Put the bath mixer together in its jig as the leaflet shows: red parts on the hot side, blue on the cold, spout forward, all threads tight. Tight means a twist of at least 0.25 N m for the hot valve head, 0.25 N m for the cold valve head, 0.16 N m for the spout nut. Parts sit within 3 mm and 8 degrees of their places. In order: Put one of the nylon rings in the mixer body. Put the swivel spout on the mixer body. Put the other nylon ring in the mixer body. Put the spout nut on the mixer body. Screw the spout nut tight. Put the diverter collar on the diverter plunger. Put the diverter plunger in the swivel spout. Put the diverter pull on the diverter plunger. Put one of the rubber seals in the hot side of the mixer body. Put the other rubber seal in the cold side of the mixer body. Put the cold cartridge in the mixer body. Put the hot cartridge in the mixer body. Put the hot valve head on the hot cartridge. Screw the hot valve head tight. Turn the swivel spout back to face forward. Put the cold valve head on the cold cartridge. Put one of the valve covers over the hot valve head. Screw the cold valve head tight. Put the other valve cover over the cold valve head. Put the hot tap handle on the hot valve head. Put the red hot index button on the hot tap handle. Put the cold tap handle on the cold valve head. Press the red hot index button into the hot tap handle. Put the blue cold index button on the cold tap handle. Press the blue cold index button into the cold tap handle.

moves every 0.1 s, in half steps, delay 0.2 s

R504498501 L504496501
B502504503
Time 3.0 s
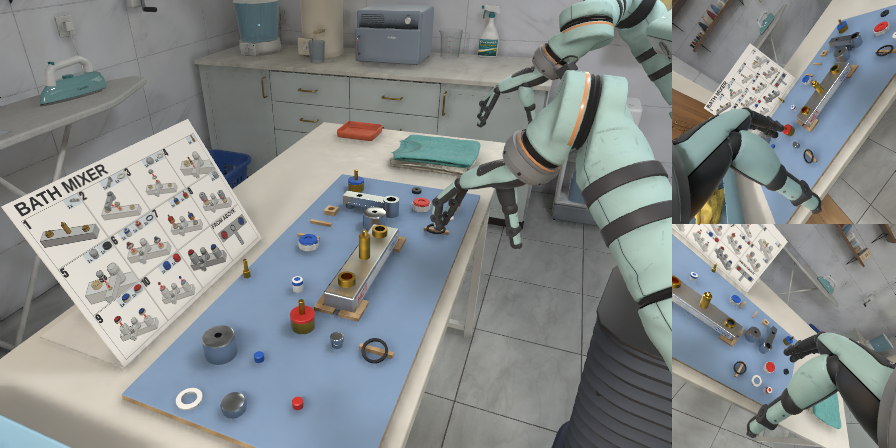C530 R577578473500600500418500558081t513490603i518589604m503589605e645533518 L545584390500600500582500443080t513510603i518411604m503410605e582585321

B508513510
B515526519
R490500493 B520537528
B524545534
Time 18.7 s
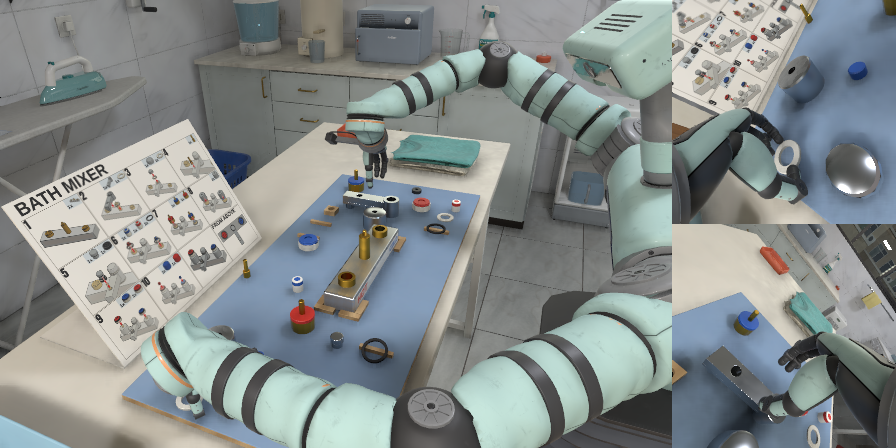C530 R519622515500600501539499592045t513511605i518569605m504569605e580558509 L444644375499600500558500418020t514484591i514439592m505463558e519595320

L504478501m500500501
L504476501
L504476501
L504480499
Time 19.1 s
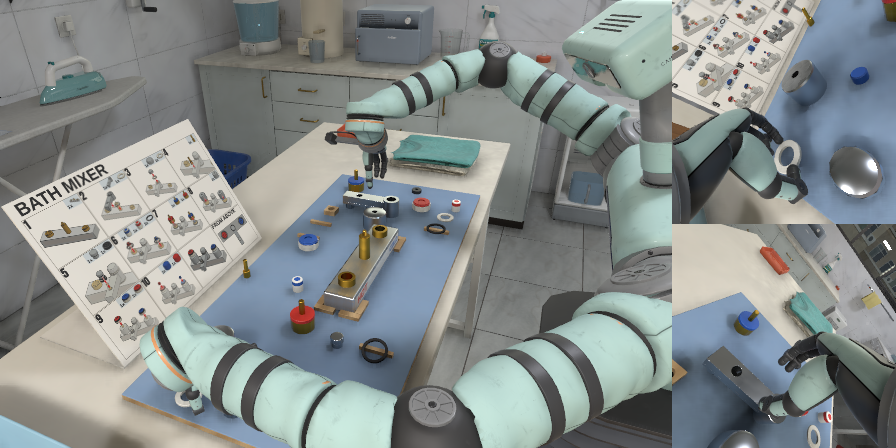C530 R518622515500600501539499592045t513511605i518569605m504569605e580558509 L444642375499600500558500418020t514484591i514439592m505463556e519594319

L504486499
L502492501
L502496501
hold
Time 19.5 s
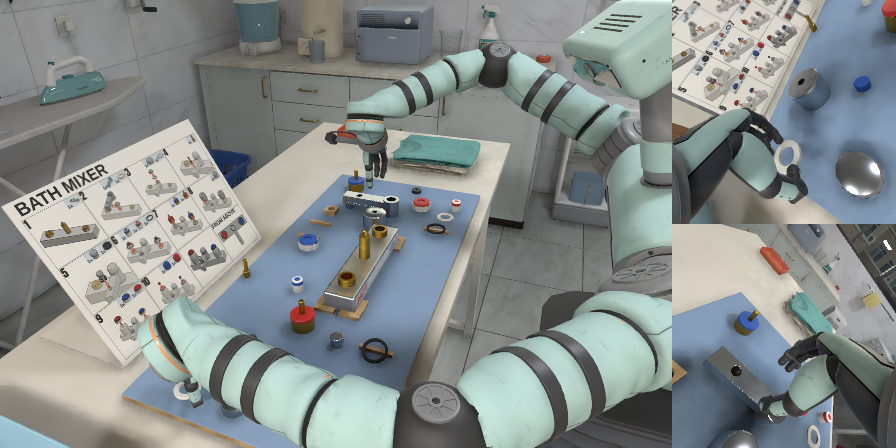C530 R518622515500600501539499592045t513511605i518569605m504569605e580558509 L444638375499600500557500418020t514484591i514439592m505463557e519593319

L504492501
L507474506
L511452512
L513442514
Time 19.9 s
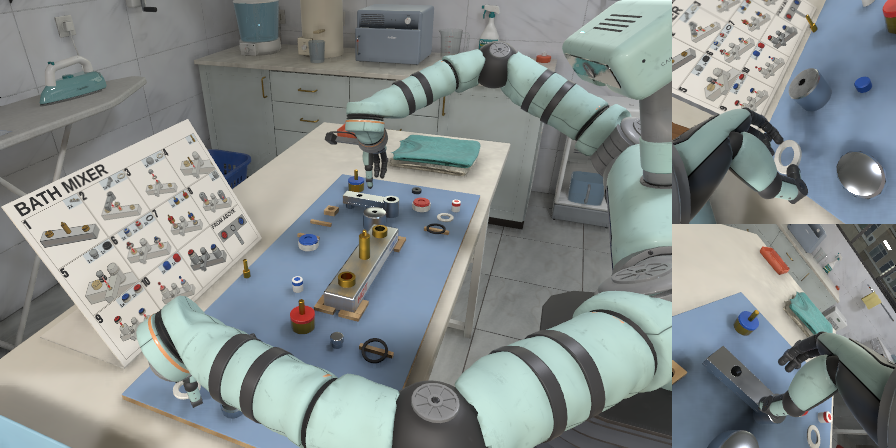C530 R518622515500600501539499592045t513511605i518569605m504569605e580558509 L444637375500600500558500418020t514484591i514439592m505463557e519592319

L513444514
L516450515
L521458521
L532468532e496480505
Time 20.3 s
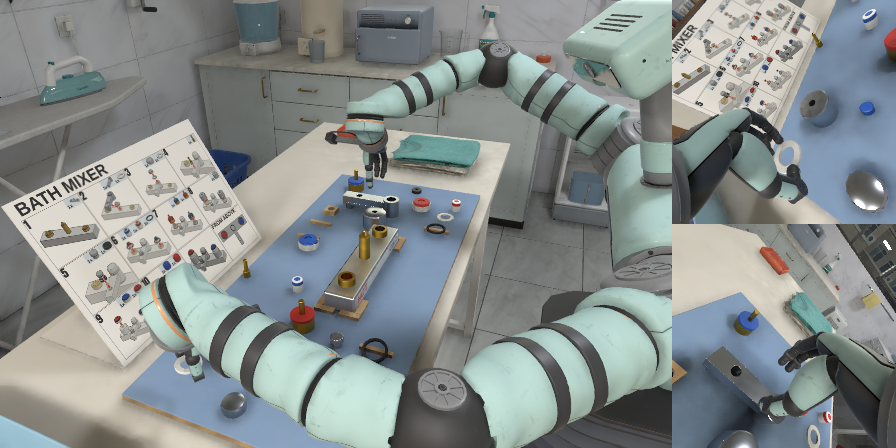C530 R519622515500600501539499592045t513511605i518569605m504569605e580558509 L446627377499600500558500418020t514484591i514439592m505463557e519588319

L543474546
L549482552
L553488555t499498499
L554492558i501505498m500500499
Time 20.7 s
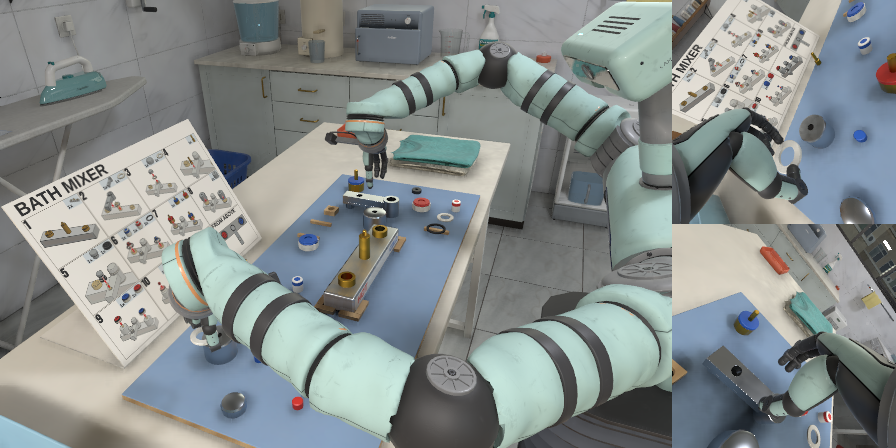C530 R518622515500600501539499592045t513511605i518569605m504569605e580558509 L453620386499600500558500418020t514484591i514439592m505463557e520583318

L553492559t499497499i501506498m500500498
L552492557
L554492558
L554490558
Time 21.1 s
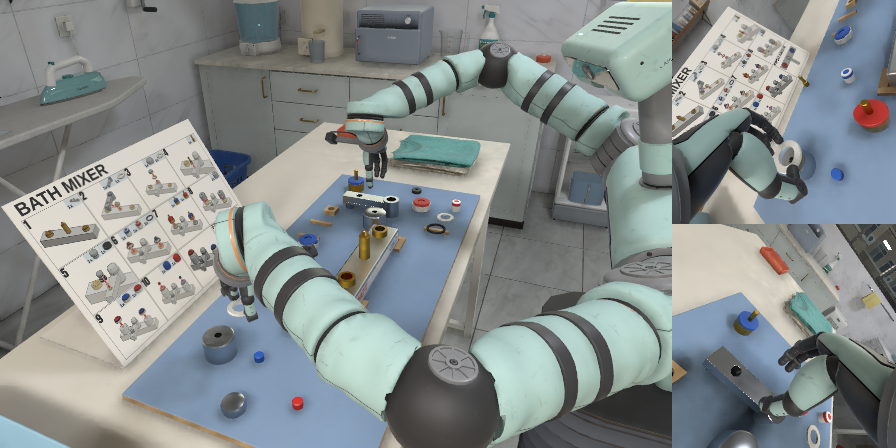C530 R519622515500600501539499592045t513511605i518569605m504569605e580558509 L463619397499600500558500418020t514484591i514439592m505463556e520582319

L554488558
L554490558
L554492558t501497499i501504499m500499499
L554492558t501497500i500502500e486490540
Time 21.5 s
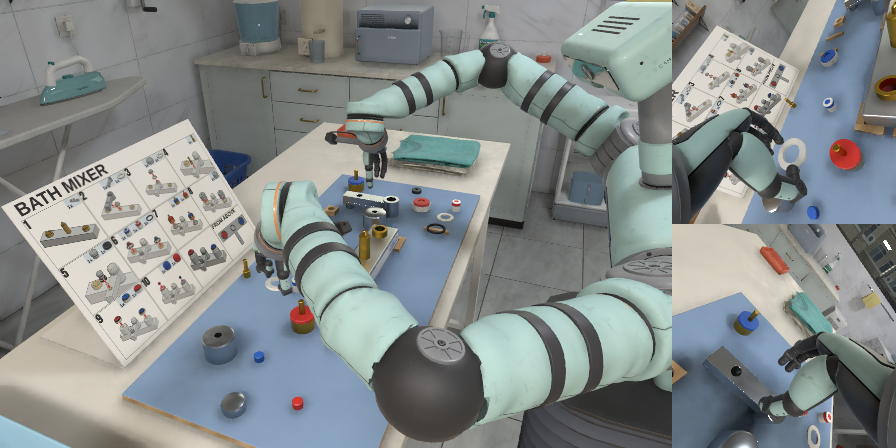C530 R519622515500600501539499592045t513511605i518569605m504569605e580558509 L475617410499600500558500418017t513483590i514442591m505463555e518580324

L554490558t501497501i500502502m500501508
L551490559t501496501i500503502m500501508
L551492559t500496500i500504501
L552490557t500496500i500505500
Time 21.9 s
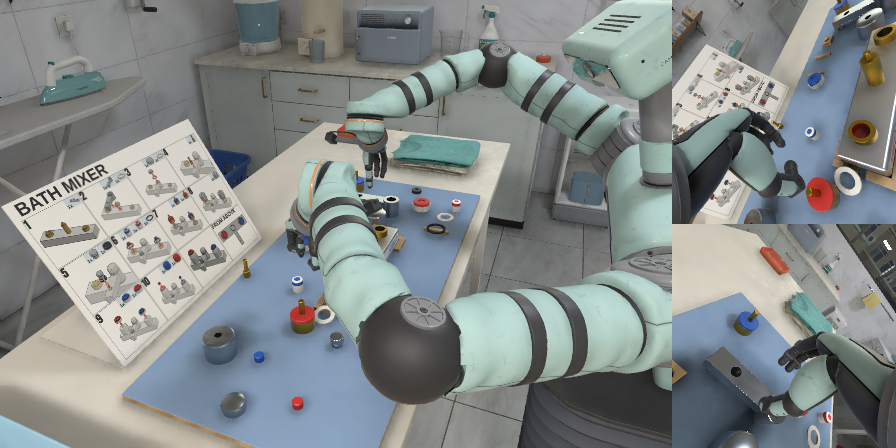C530 R519622515500600501539499592045t513511605i518569605m504569605e580558509 L487616424499600500558500418011t514478590i515446591m505464559e514577334

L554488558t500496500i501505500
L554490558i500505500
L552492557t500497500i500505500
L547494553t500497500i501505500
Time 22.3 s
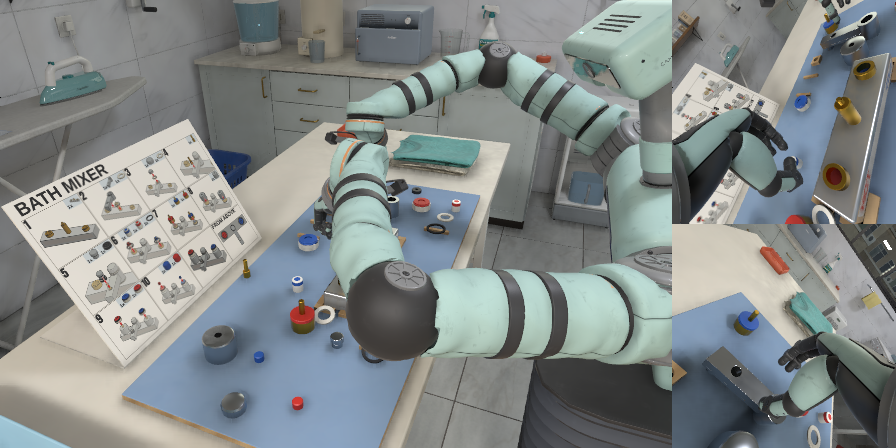C530 R518622515500600501539499592045t513511605i518569605m504569605e580558509 L499615438499600500558500418003t514474591i515452592m505463562e512575346

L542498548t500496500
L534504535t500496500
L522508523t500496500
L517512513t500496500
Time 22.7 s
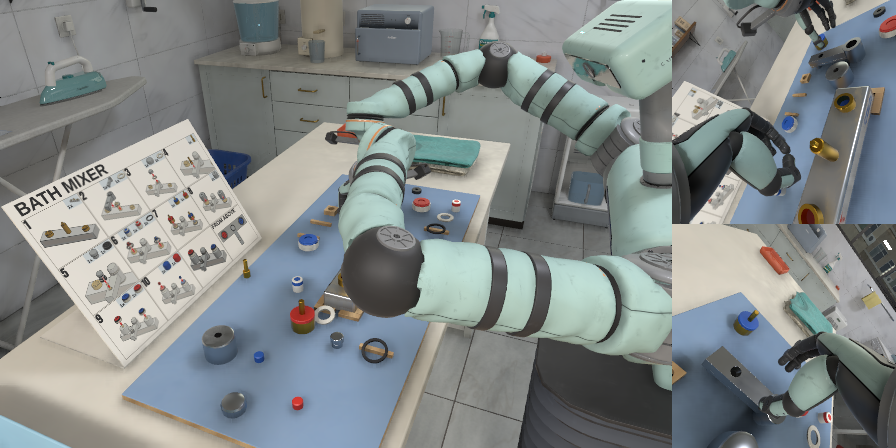C530 R519622515500600501539499592045t513511605i518569605m504569605e580558509 L507614448499600500558500418000t515471591i516456592m505463562e512574355

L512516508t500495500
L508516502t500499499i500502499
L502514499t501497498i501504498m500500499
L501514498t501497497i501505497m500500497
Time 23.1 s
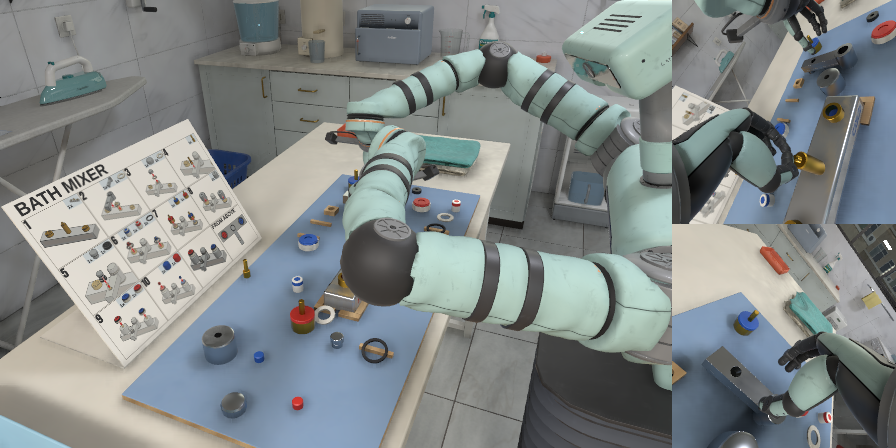C530 R519622515500600501539499592045t513511605i518569605m504569605e580558509 L511618452499600500558500418000t514466591i516457592m505463562e511576359

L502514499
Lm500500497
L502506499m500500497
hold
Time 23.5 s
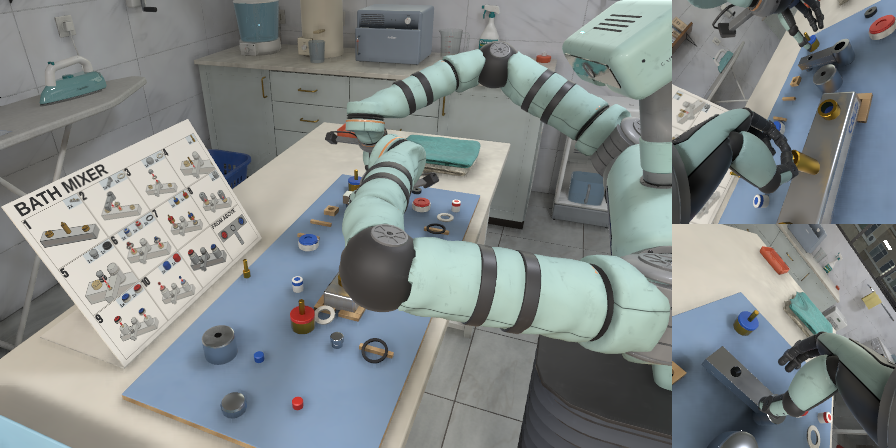C530 R519622515500600501539499592045t513511605i518569605m504569605e580558509 L511621452499600500558501418000t515466590i517458591m505463560e511577359

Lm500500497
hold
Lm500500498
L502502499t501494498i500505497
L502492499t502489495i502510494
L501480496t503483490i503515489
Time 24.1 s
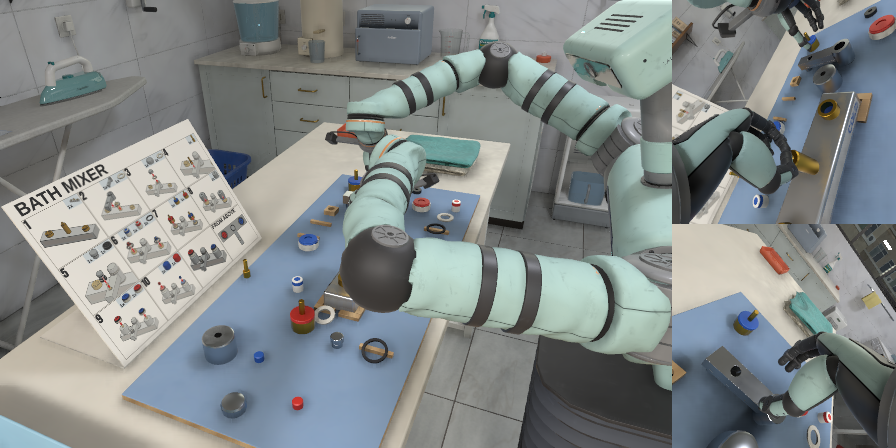C530 R519622515500600501539499592045t513511605i518569605m504569605e580558509 L511621452499600500558501418000t514467589i517458591m505463555e511577359

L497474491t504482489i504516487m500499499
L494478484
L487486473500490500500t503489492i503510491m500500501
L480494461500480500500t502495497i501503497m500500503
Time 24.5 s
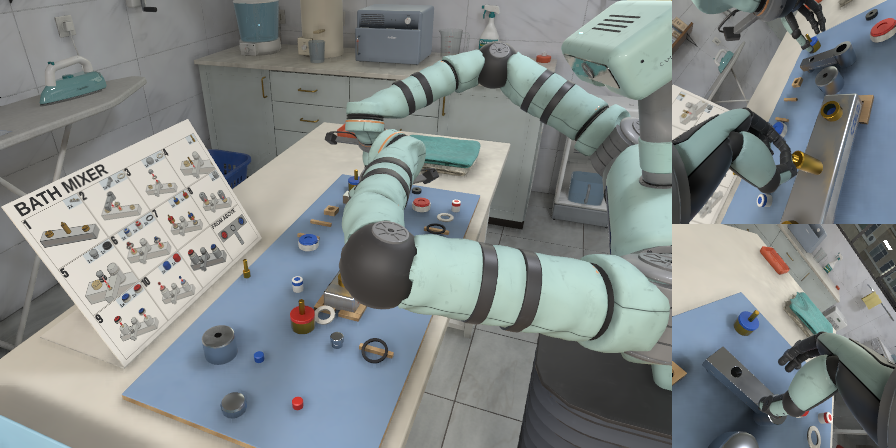C530 R519622515500600500539499592045t513511605i518569605m504569605e580558509 L510618451499600500558500418000t514465590i516459591m505463554e511575357

L475500451500476500500t501507501i499491501m500501504
L468504445500474500500t500503501i499495501
L466504444498474499500t500508501i499492501m500500505
L466504444498474499500t500503500i499497500m500500505
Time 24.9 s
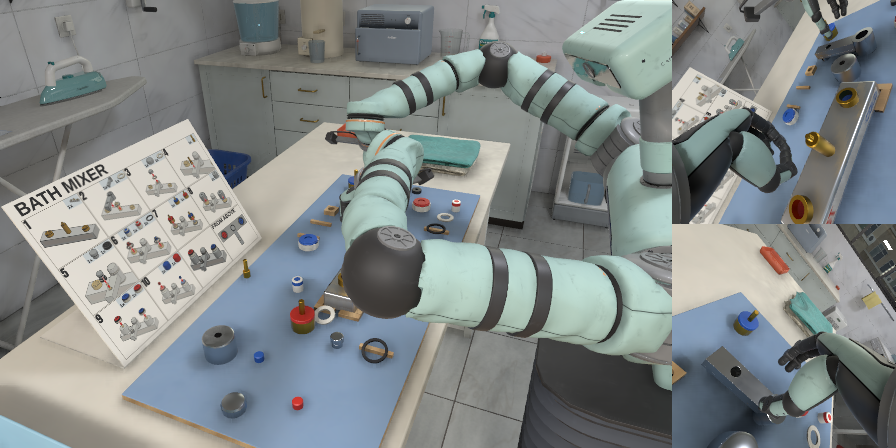C530 R519622515500600500539499592045t513511605i518569605m504569605e580558509 L505617442499600500569501428000t515467590i516454591m505463557e512573349

L465506442500474500500t500507500i499493500
L468506440500476500500t500502500i499498500
L467504442498476501500t499507501i499493500
L470502447498476501500t499511501i499490500
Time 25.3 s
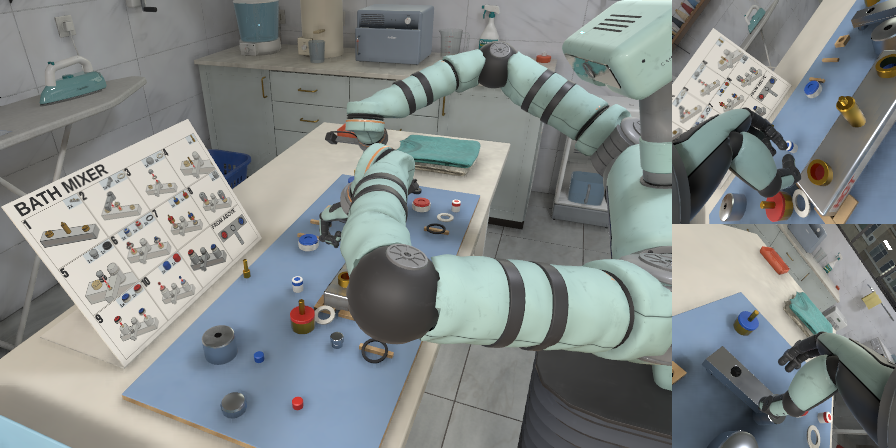C530 R519622515500600500539499592045t513511605i518569605m504569605e580558509 L498619431500600500581500441004t515472590i515449592m505464562e513573342

L484500468500486500500t498515501i498485499
Lt499512502i499486502
Lt499509501i499491502
L502498501t500505501
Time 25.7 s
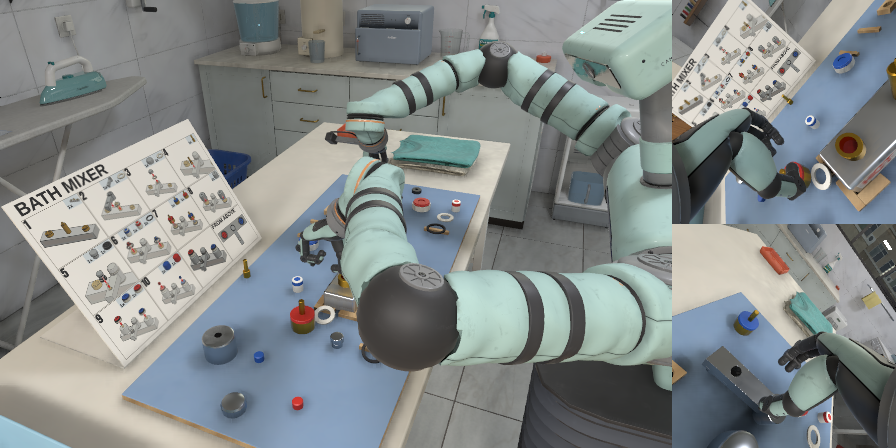C530 R519622515500600501539499592045t513511605i518569605m504569605e580558509 L492620421500600500589500454021t513484591i514437592m505463562e515573334

hold
hold
hold
L501498498
hold
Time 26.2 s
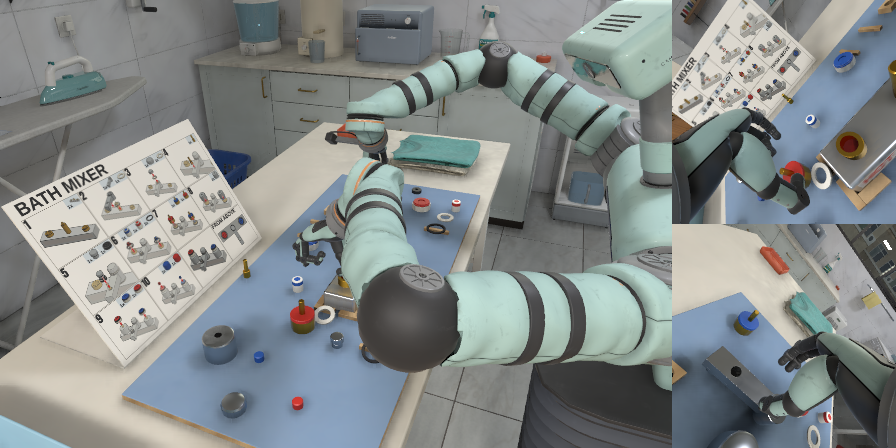C530 R519622515500600501539499592045t513511605i518569605m504569605e580558509 L492620421500600500589500454034t513493593i513429594m505463562e515573334

L502498499500498500500
hold
L502496501
Lt500501501i500499502
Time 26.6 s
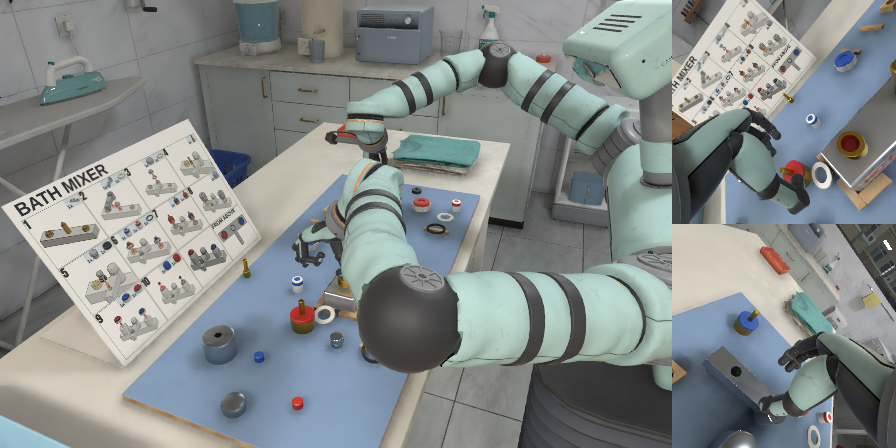C530 R519622515500600501539499592045t513511605i518569605m504569605e580558509 L492620420500600500589500455034t513493593i513429594m505463562e515573334

Lt502503505i501495506m499499509
Lt502509509i503489510m499488529
Lt501514509i504486508m499469539
Lt500514505i506490504m501452531
Lt499508502m501463514
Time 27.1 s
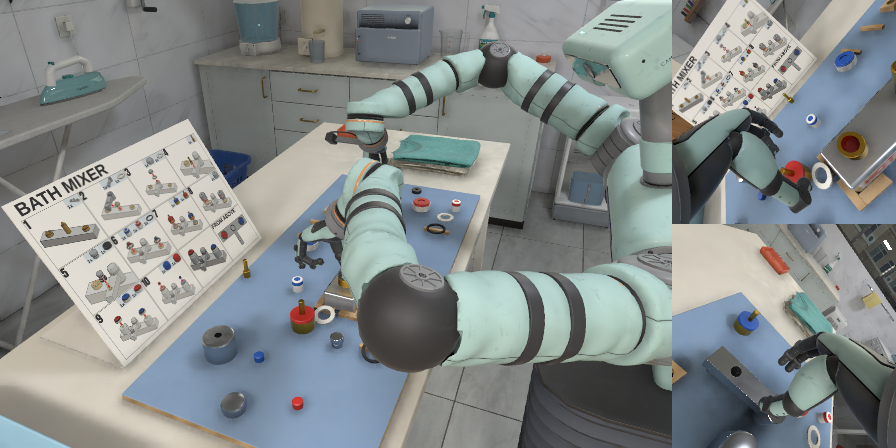C530 R519622515500600501539499592045t513511605i518569605m504569605e580558509 L492620421500600500589500455055t515502602i515416604m504453592e515573334

Lt498502500i503499500m501477501
Lt499501500m500489499
Lt499501500
Lm500497500
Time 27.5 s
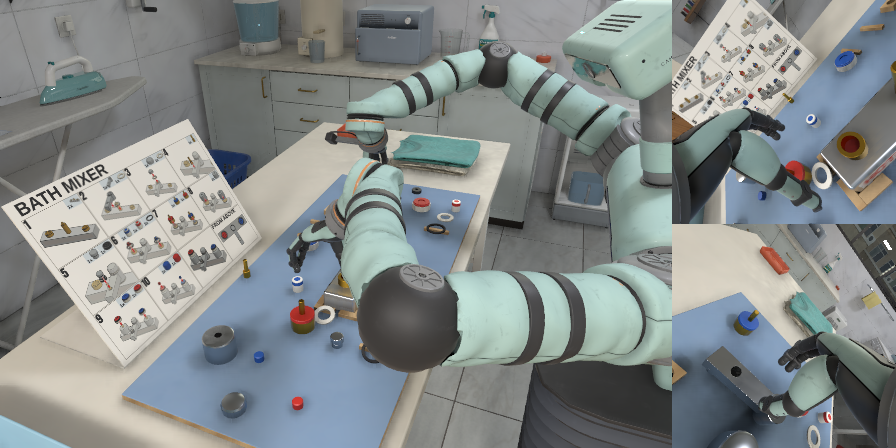C530 R519622515500600501539499592045t513511605i518569605m504569605e580558509 L492620421500600500589500455080t513509604i520411604m505415605e515573334

hold
L496504501
L484518506e494510513
L472528509
L467530511
